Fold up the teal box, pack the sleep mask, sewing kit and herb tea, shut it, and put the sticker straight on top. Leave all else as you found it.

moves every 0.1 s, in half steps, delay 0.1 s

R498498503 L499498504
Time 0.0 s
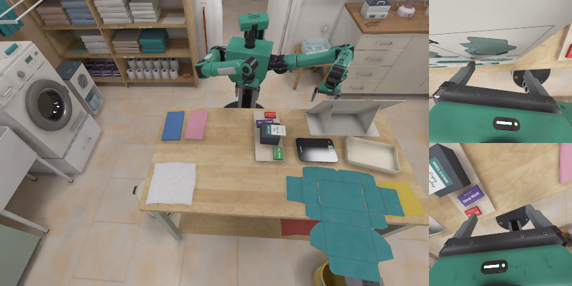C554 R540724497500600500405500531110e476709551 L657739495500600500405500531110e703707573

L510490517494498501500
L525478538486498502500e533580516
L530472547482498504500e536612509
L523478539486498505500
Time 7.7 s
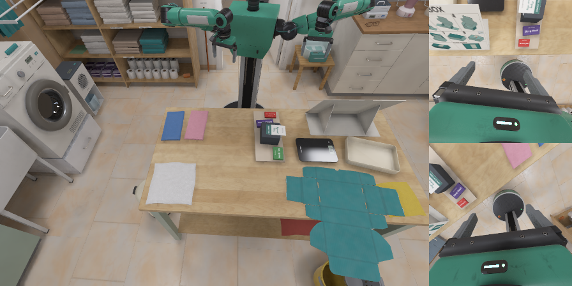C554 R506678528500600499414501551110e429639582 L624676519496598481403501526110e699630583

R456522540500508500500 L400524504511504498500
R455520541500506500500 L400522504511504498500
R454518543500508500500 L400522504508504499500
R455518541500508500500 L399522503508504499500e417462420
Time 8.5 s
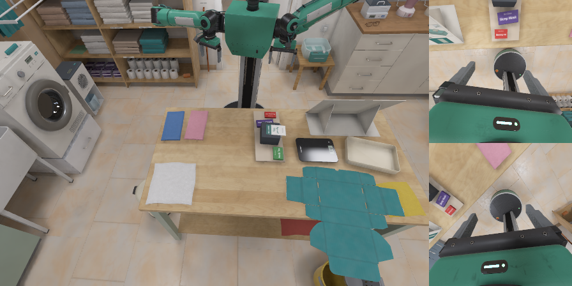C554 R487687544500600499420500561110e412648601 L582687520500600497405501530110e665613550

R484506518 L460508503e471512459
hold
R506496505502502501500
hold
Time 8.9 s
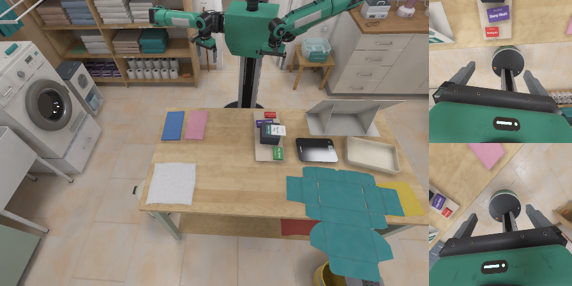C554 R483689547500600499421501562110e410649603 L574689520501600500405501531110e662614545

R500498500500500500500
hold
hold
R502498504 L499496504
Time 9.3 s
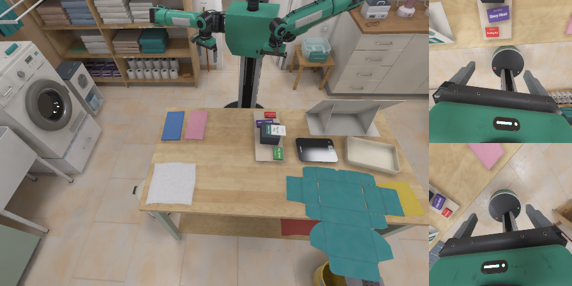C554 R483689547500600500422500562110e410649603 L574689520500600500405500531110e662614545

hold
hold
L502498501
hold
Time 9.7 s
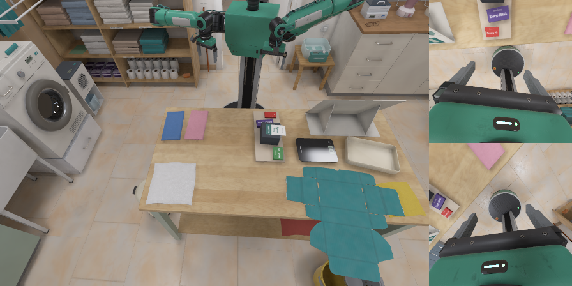C554 R484689548500600500422500562110e410649603 L574689520500600500405500532110e662614545

hold
B500496501
B500490502
B501482504
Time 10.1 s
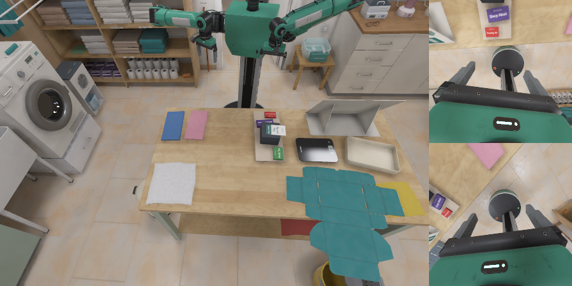C554 R483689548500600500421500562110e409649603 L574689520500600500405500531110e660614546

L494496505500500500500 B501475506
B501468507
L495498504 B501461509
B502454510
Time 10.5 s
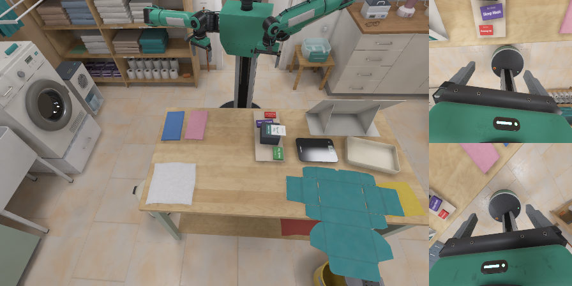C554 R472689550500600500420500560110e397649604 L563689524500600500404500529110e650614552

B502449512
B502444513
B503440514
B503435514
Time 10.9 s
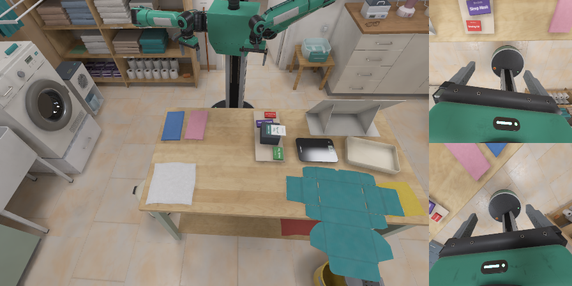C554 R453689553500600500418500557110e376649604 L545689531500600500403500526110e631614561

B503432515
B503429516
B503428516
B503426516
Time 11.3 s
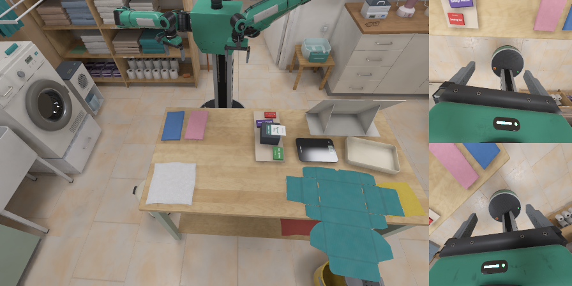C554 R428689556500600500415500553110e349649603 L521689538500600500402500521110e605614572

B503426517
B503427517
B503429516
B503431515
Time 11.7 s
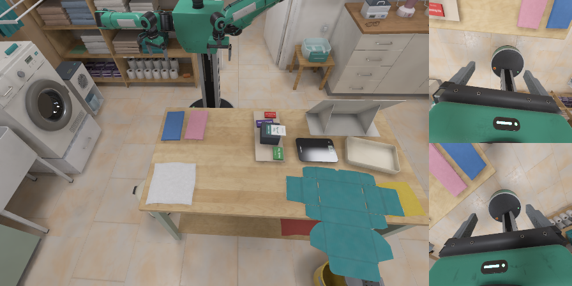C554 R402689557500600500413500549110e321649601 L495688545500600500401500516110e578614583

B503433515
B503437515
B503441514
B502446512
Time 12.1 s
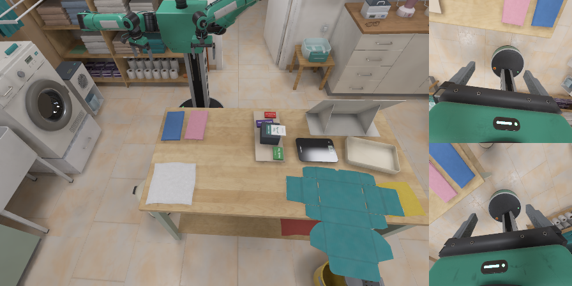C554 R379689558500600500411500545110e297649598 L473688549500600500401500512110e555614591

B502451511
B502457509
B502464508
B501471507
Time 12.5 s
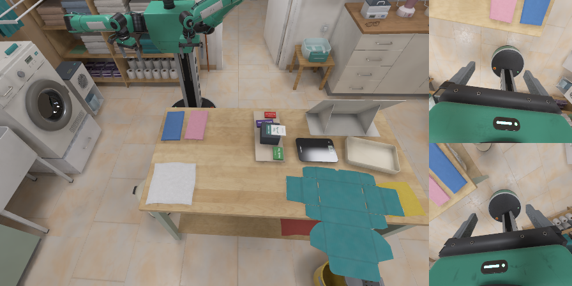C554 R365689558500600500410500543110e283649596 L459688551500600500400500509110e541614595

B501478505
B500485503
B500493501
hold
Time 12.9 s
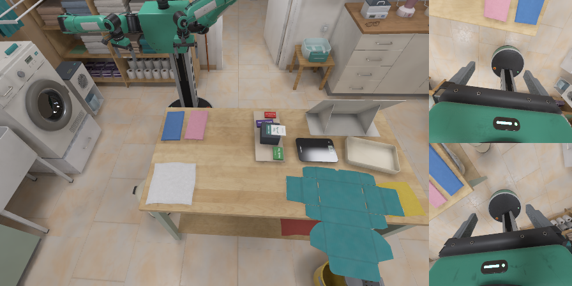C554 R358689557500600500409500542110e275649594 L452688552500600500400500508110e533614597

hold
hold
hold
hold
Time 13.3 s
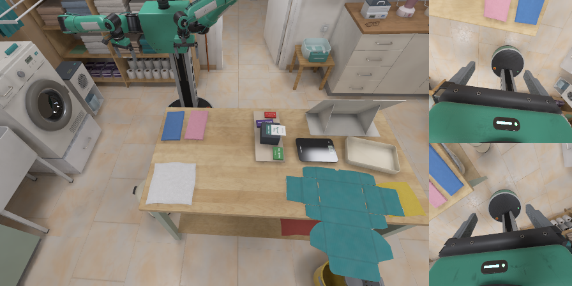C554 R358689557500600500409500542110e274649594 L453689552500600500400500508110e532614597

hold
B500497502
B500493505
B500489509
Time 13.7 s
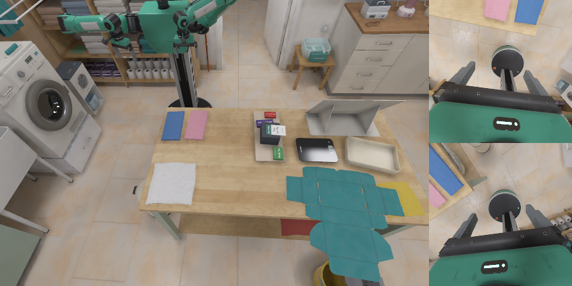C554 R358689557500600500409500541110e273649593 L453689552500600500400500507110e531614598

B500485512
B500480516
B501475519
B501471522
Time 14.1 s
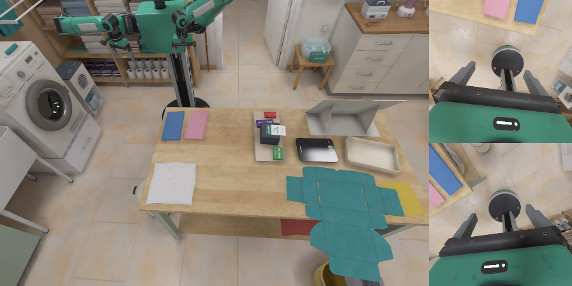C554 R355689555500600500407500537110e268649588 L449689555500600500400500503110e526614604

B501468525
B501464528
B501460531
B502456535
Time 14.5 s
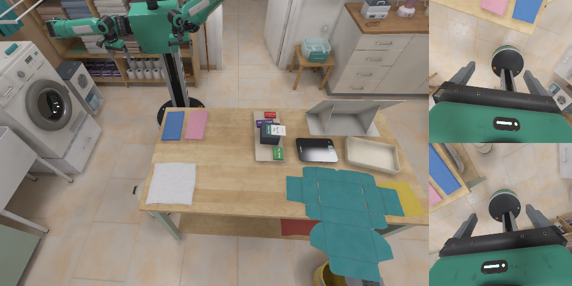C554 R349689551500600500404500529110e260649577 L443689559500600500400500495110e516614614

B502453537
B502449540
B502446542
B503442545
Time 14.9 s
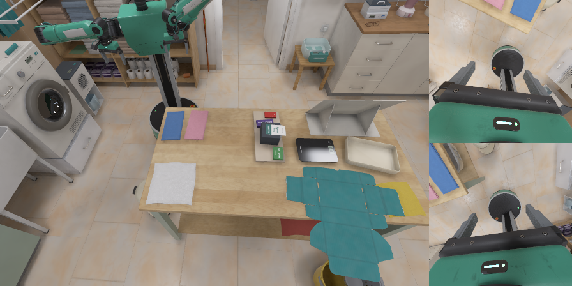C554 R341689545500600500402500518110e250649560 L434689564500600500401500483110e499614627

B503440547
B503437549
B503435551
B504432553
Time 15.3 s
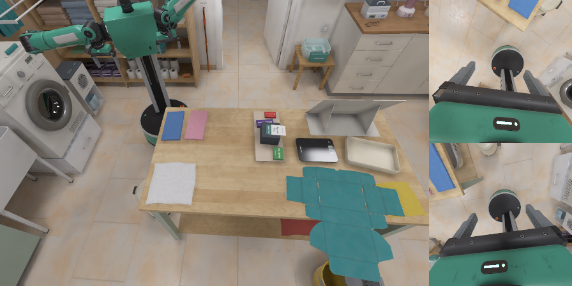C554 R333689536500600500400500503110e241649537 L422689568500600500405500469110e478614640

B504430554
B504429555
B504428557
B504426559
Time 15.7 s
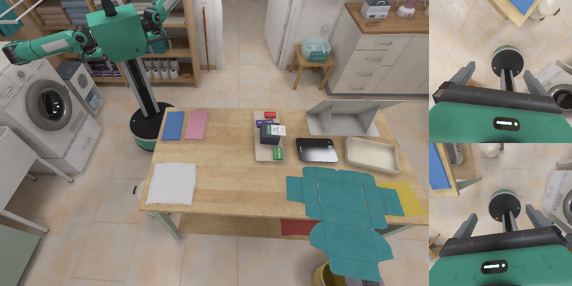C554 R325689526500600500401500489110e235649518 L409689570500600500410500456110e458614648

B504425559
B505424559
B505423560
B505422561
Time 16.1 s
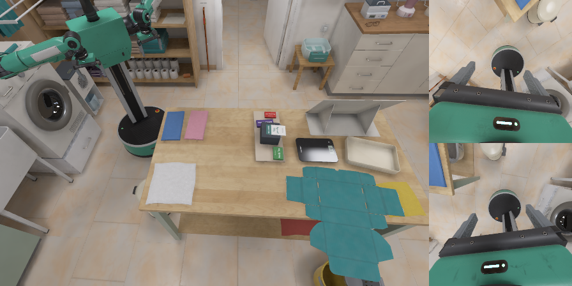C554 R318689511500600500405500470110e231649481 L392688571500600500421500439110e420614657

B504422561
B504423560
B504423560
B505424560
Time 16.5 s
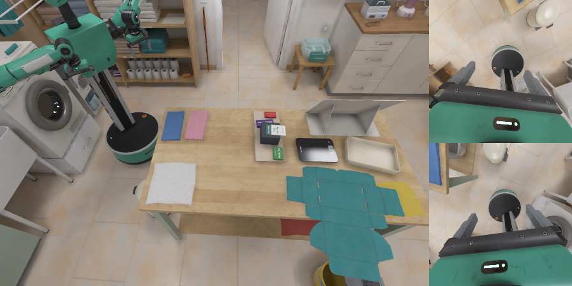C554 R314689496500600500412500453110e234649452 L376688568500600500433500426110e389614658

B505424559
B504426558
B504427557
B504428556
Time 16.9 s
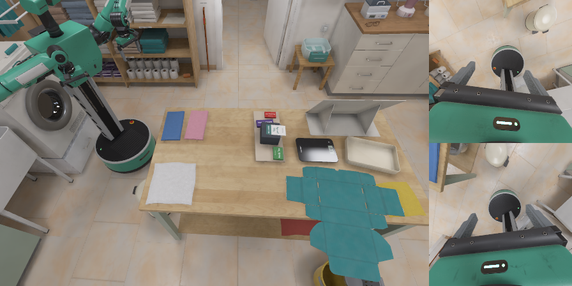C554 R313689483500600500420500440110e240649430 L363689563500600500445500416110e366614655

B504430554
B504433552
B504435551
B503438549
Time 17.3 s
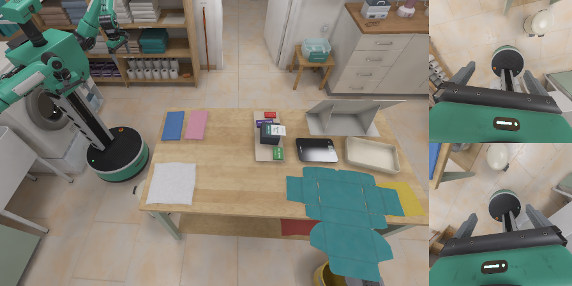C554 R314689468500600500432500427110e253649400 L349688556500600500461500408110e332614645

B503441547
B502443545
B502446542
B502449539
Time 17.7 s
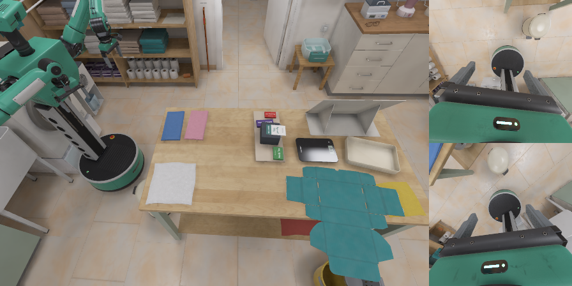C554 R317689457500600500442500418110e266649381 L340689549500600500473500404110e310614635

B502453537
B502456535
B502460532
B501463528
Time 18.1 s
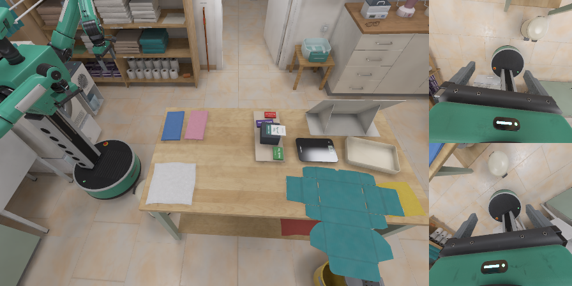C554 R320689448500600500451500413110e277649368 L334688542500600500484500401110e295614625

B501468525
B501472522
B500476519
B500480515
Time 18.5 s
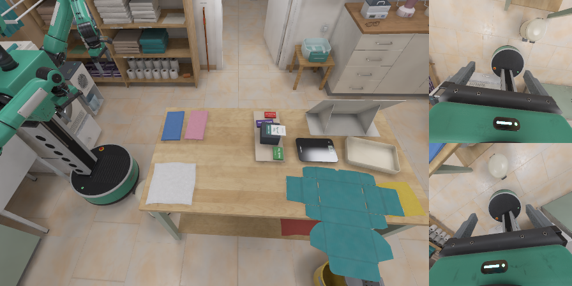C554 R323689443500600500457500410110e285649360 L330688538500600500490500400110e286614618

B500484512
B500489509
B500494505
B500497502
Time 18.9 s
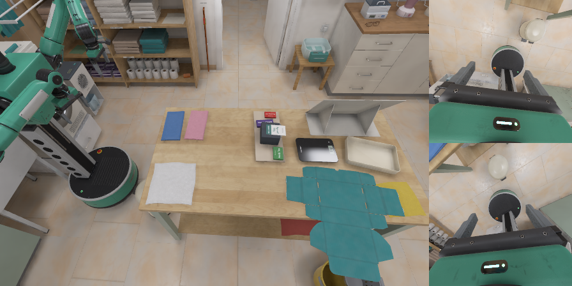C554 R324689441500600500459500409110e288649357 L328688536500600500493500400110e282614615

B500494500
B500486500
B500476500
B500466500
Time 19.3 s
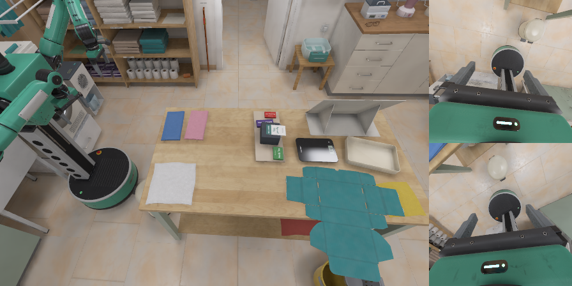C554 R324689437500600499460500409110e288649351 L328689532500600500493500400110e281614609

B500457500
B500449500
B500443500
B500438500
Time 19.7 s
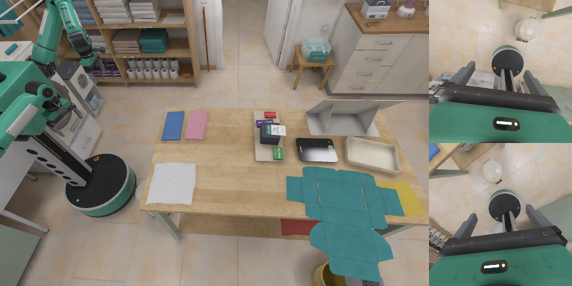C554 R322689418500600500459500409110e287649336 L326689513500600500493500400110e281614594

B500434500
B500431500
B500430500
B500430500
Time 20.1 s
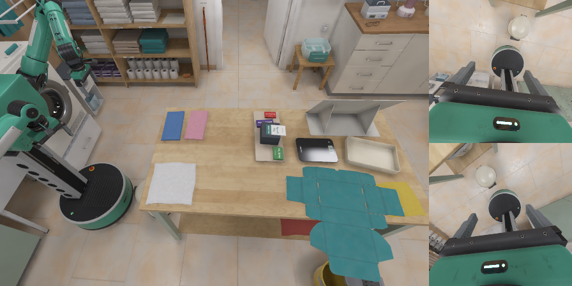C554 R320689390500600500459500409110e285649309 L324689485500600500493500400110e279614567

B500432500
B500434500
B500439500
B500446499
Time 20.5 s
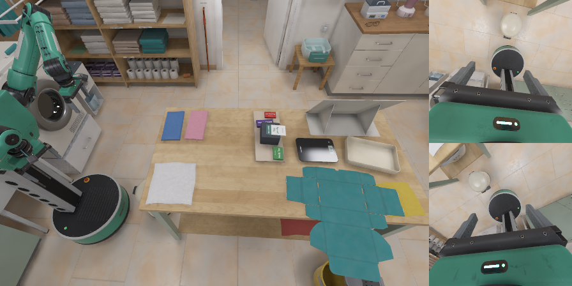C554 R318689358500600500460500409110e283649274 L322688453500600500493500400110e276614532

B500453499
B500461500
B500470500
B500479500
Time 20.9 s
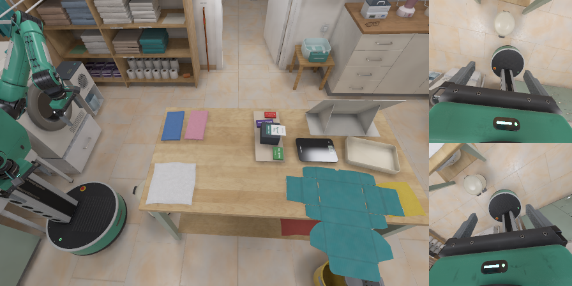C554 R317689340500600500459500409110e281649257 L321688435500600500493500400110e275614515

B500489500
B500496501
B500496504
B500491509
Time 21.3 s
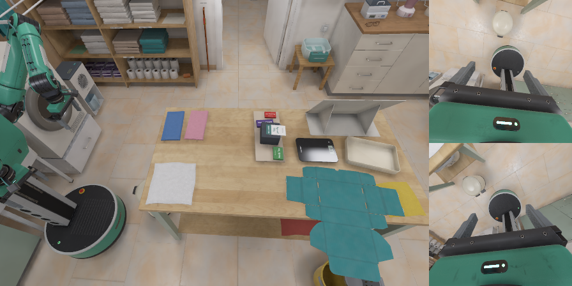C554 R317689339500600500460500408110e282649254 L321689433500600500493500400110e274614512

B500485513
B501480517
B501475521
B501471525
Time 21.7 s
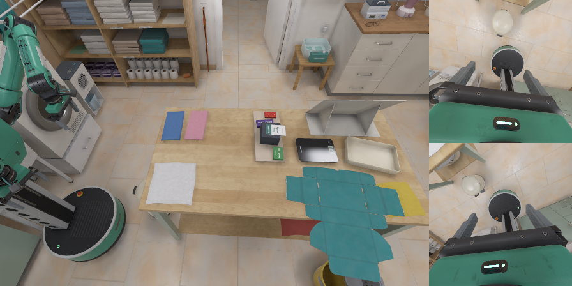C554 R319689335500600500464500407110e288649249 L318688430500600500498500400110e268614506

B501467530
B501463534
B502458537
B502453540
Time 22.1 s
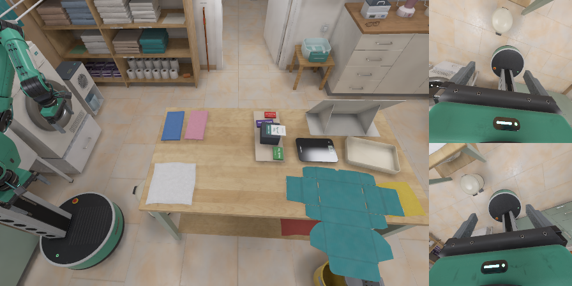C554 R324689331500600500474500404110e301649242 L314689426500600500508500400110e256614496

B502450544
B503446547
B503443550
B503439554
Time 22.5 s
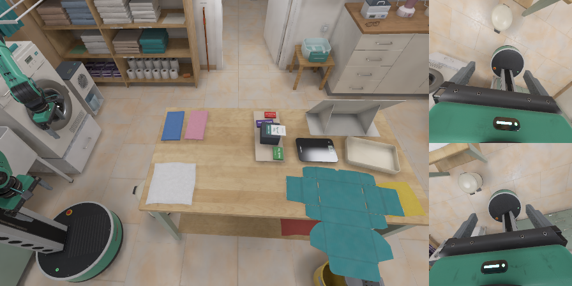C554 R331689325500600500487500401110e321649233 L308689417500600500522500402110e242614479

B504437556
B504434558
B504432560
B505429562
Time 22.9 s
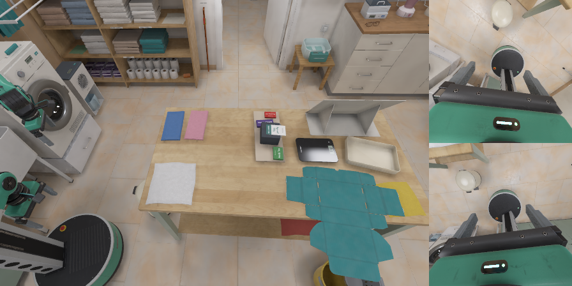C554 R341689319500600500504500400110e347649227 L303689406500600500538500408110e227614456

B505427563
B505426565
B505425566
B505424567
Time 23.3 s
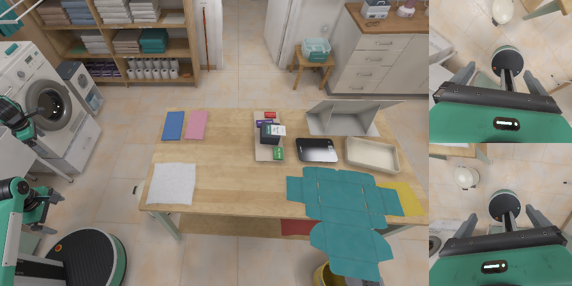C554 R354689314500600500523500403110e377649225 L300688392500600500555500417110e216614427

B505424567
B505424567
B505424567
B505424567
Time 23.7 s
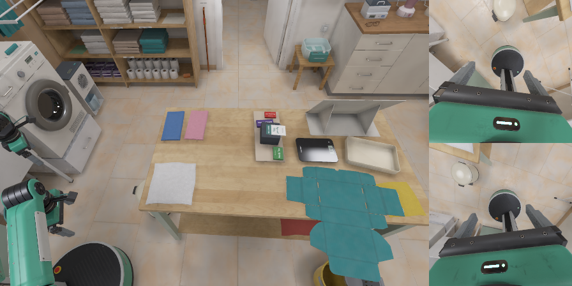C554 R368689312500600500542500409110e408649230 L299688377500600500571500429110e210614395

B506424567
B505425565
B505427564
B505429562
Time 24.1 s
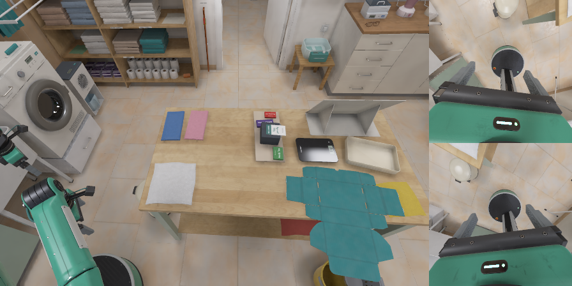C554 R380689312500600500557500418110e430649237 L301689365500600500582500442110e209614371

B505431561
B504433559
B503435557
B503438554
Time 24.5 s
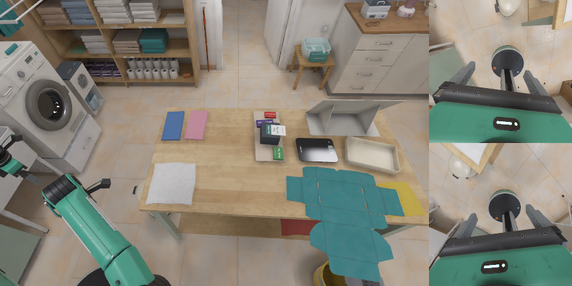C554 R392689315500600500571500429110e455649250 L305689353500600500591500458110e214614342

B503441552
B503445549
B503448546
B503452541
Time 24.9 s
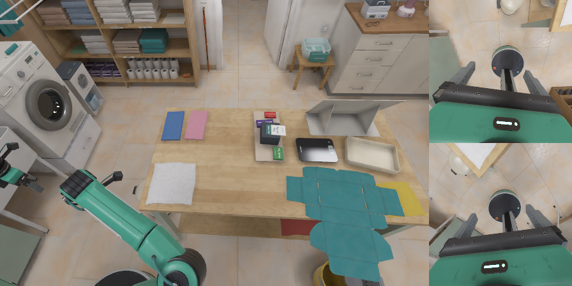C554 R403689319500600500582500442110e478649268 L311688342500600500596500473110e224614313

B502456538
B501461535
B501465531
B501469527
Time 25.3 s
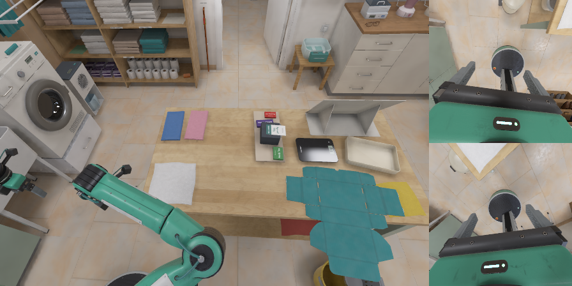C554 R409689323500600500587500451110e490649280 L315688336500600500599500484110e232614298

B501474523
B501479519
B500484514
B500488510
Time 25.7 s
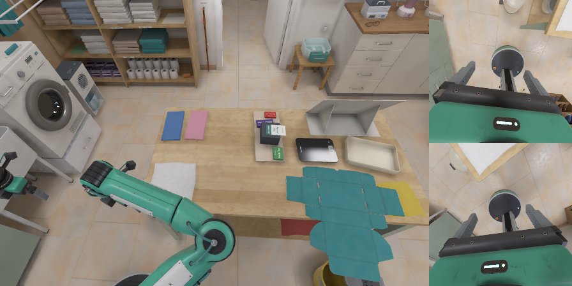C554 R413689326500600500590500456110e495649287 L318689333500600500599500489110e237614290

B500493506
hold
hold
hold
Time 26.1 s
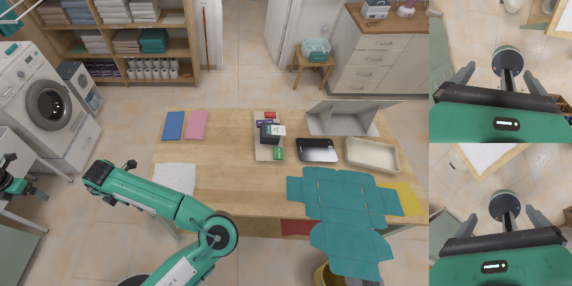C554 R413689326500600500590500457110e496649288 L319688332500600500600500491110e238614288

hold
hold
hold
B500498500
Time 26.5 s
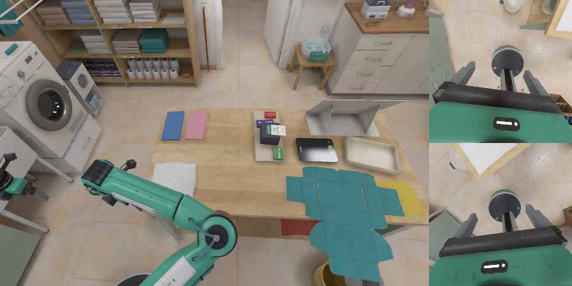C554 R413689326500600500590500457110e496649288 L318689332500600500600500491110e238614288

B501494500
B502488500
B503483500
B504477500
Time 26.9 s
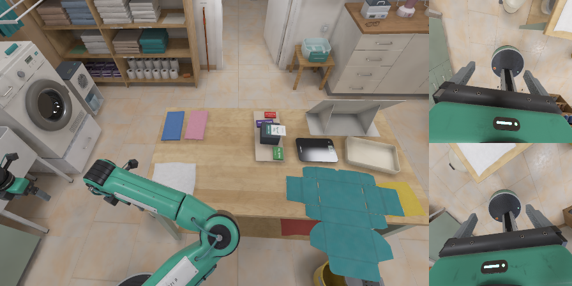C554 R416689326500600500590500457110e501649288 L322689333500600500600500491110e243614289

B504472500
B505467501
B506463501
B507458501
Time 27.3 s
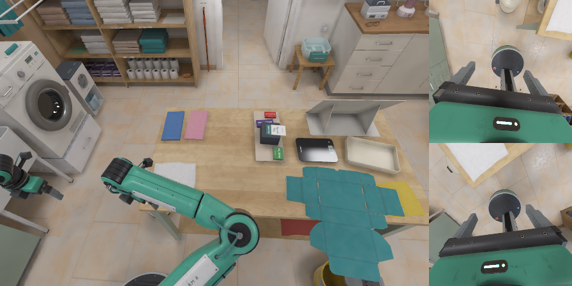C554 R430689327500600500590500457110e514649289 L336689333500600500600500491110e256614289

B507454500
B508449500
B509446501
B510442501
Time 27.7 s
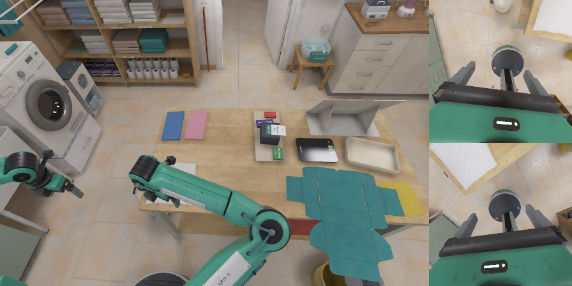C554 R452689329500600500590500457110e536649291 L357689335500600500600500491110e278614291

B510438500
B510435501
B511433501
B511431501
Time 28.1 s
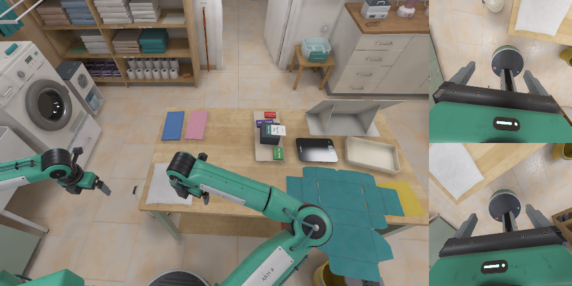C554 R479689331500600500591500458110e563649293 L385689337500600500600500491110e305614292

B512428501
B512427501
B512425500
B512425500
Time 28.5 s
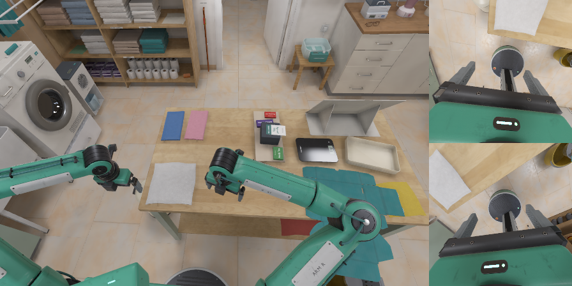C554 R506689333500600500591500458110e586649295 L411689339500600500600500491110e328614294

B512425501
B512425501
B512425501
B512426501
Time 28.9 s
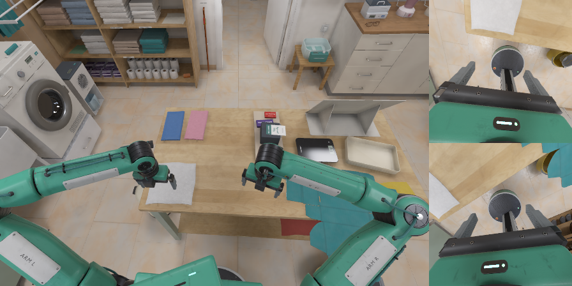C554 R542689335500600500591500458110e626649299 L448689341500600500600500492110e368614296

B512427501
B512428501
B511430501
B510433501
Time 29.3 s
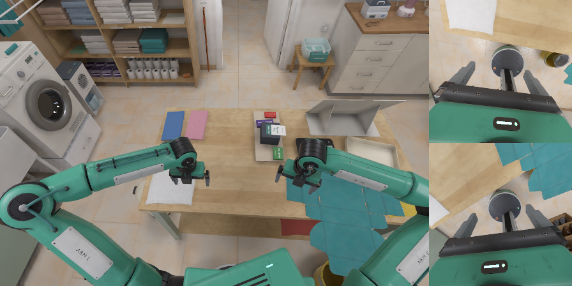C554 R570689338500600500591500458110e650649301 L475689343500600500600500492110e392614298

B510436500
B510439500
B510442501
B509445501
